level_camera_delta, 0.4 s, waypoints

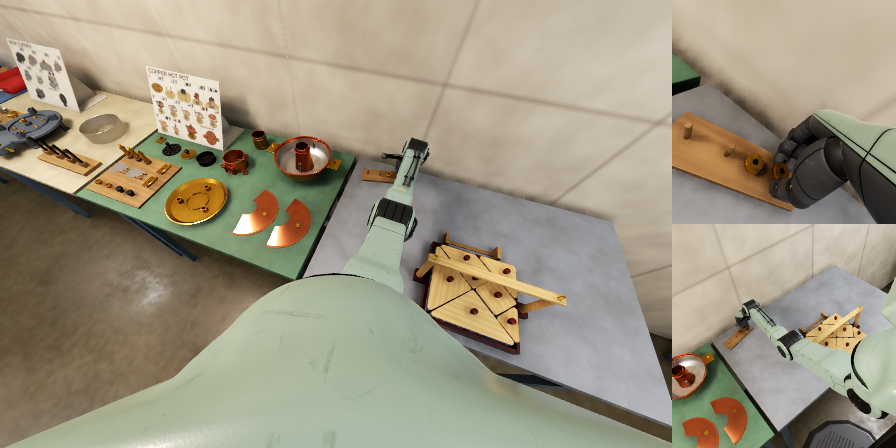R 286 736 736, 0 100 0, 30 0 95, 21, tips 19 35 149, 31 75 150, 8 75 150, -13 48 79. Base. Camera 1586, 0 84 54, 100 0 0

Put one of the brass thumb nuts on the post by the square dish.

R500498500500500500483t501516495i498491497m499492497r500500494 B500500500
